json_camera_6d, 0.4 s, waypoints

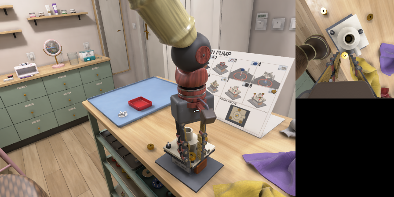R 123 152 516, 12 90 42, 96 -21 17, 32. Camera 466, -11 -90 -42
{"arm": {"position": [0.123, 0.152, 0.516], "rotation": [-0.238, -0.387, 0.891, 0.964, -0.205, 0.168], "gripper": 0.032}}

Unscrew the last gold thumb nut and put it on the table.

{"arm": {"position": [0.114, 0.152, 0.519], "rotation": [0.569, -0.410, 0.713, 0.815, 0.162, -0.557], "gripper": 0.018}}
